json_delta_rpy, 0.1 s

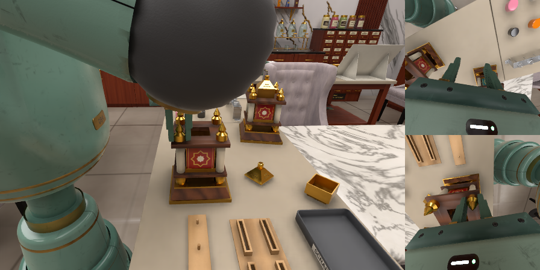R 308 -2 171, 0 -1 -100, -100 -8 0, 25. L 364 332 250, 0 0 -100, 57 82 0, 54. Base. Camera 325 -437 386, 7 89 -44, 100 -7 2

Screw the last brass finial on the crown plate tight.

{"right": {"position": {"x": -0.2, "y": -0.1, "z": 1.0}, "rotation": {"roll": 0.0, "pitch": 0.0, "yaw": -3.9}, "grip": 0.20}}
